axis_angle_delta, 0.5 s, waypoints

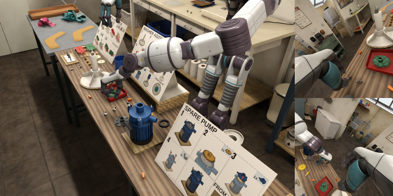R 651 -231 445, 0 0 -100, 95 32 0, 49, tips 21 23 153, 33 92 155, 9 93 154. L 788 -74 126, 7 -5 -100, -74 67 -8, 8, tips 22 -38 153, 24 -78 154, 9 -54 93. Base. Camera 1249 901 879, -47 -66 -59, -81 59 -2

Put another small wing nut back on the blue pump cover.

right position: 0.0 0.0 -0.1; gripper: 4.9; thumb: 0.0 -0.1 0.0; index: 0.0 0.1 0.0; middle: 0.0 0.0 0.0
left position: -0.2 -1.8 -6.9; rotation: -0.01 0.01 -1.00 12.0; thumb: 0.0 0.0 0.0; index: 0.0 0.0 0.0; middle: 0.0 0.0 0.0
base: 0.0 0.0 0.0
